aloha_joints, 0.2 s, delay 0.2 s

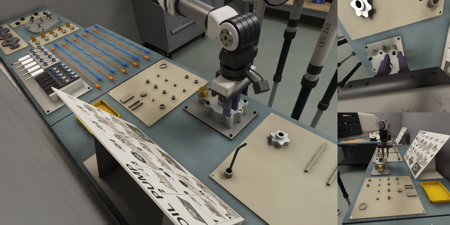R joints 31 97 -88 121 -83 88 -10, 600 208 81, 0 0 -100, 98 18 0, 22. Torso joints 574. Base. Camera 923 521 527, -28 -65 -71, -85 51 -13
[0.535, 1.691, -1.540, 2.109, -1.454, 1.535, -0.178, 0.20, 0.574, 0.000, 0.000, 0.000]

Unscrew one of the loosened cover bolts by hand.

[0.534, 1.686, -1.549, 2.107, -1.458, 1.532, -0.173, 0.16, 0.574, 0.000, 0.000, 0.000]
